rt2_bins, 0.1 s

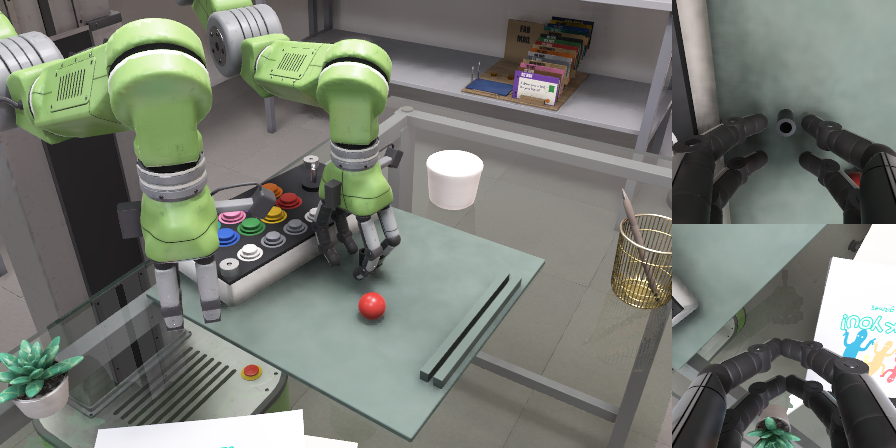R 461 -262 113, -3 -2 -100, 73 -68 -1, 0, tips 18 -7 148, 18 3 145, -18 7 146, -18 -4 146. L 496 0 31, 0 0 -100, 98 -17 0, 28, tips 19 22 146, 18 -22 147, -18 -22 147, -18 22 147. Base. Camera 871 -600 551, -47 69 -55, 84 55 -2

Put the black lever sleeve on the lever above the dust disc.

0 128 128 128 128 128 128 255 128 128 128 128 128 128 128 128 128 128 128 128 128 128 128 128 128 128 210 128 125 127 128 130 128 128 131 128 128 126 128 128 128 128
